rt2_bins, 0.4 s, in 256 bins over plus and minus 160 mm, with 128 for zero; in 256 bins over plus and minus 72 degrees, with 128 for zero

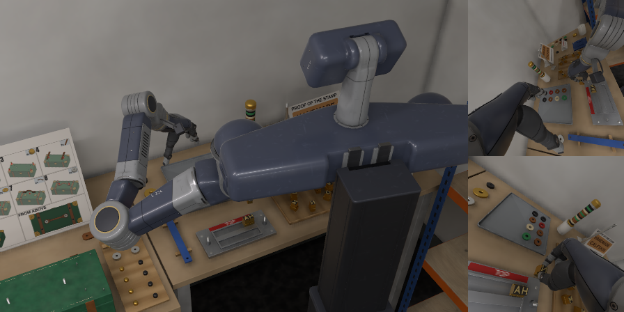R 398 104 896, 1 -1 -100, 100 -3 1, 3, tips 15 35 125, 15 60 126, 7 45 63, -10 42 56, -22 42 51. L 403 301 1106, 0 0 -100, -63 78 0, 96, tips 15 12 123, 21 -106 124, 4 -106 125, -13 -107 122, -28 -104 102. Base. Camera -804 438 2147, 73 -17 -66, -23 -97 0

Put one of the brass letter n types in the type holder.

0 93 158 107 128 128 148 255 128 128 128 128 128 128 128 128 128 128 128 128 128 128 128 128 128 128 128 128 128 0 128 128 128 128 128 128 128 128 128 128 128 128 128 128 128 128 128 128
